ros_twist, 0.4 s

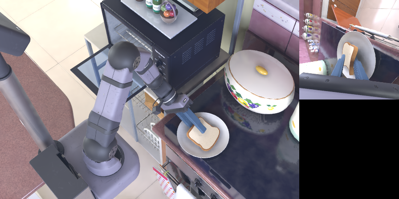R 419 -102 108, 18 -71 -68, -16 66 -74, 30. Camera -147 -548 1426, 33 43 -84, 74 -67 -5

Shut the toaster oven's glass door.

twist: {linear: {x: -0.006, y: 0.015, z: 0.004}, angular: {x: 0.02, y: -0.01, z: 0.00}}
gripper: {position: 0.030}
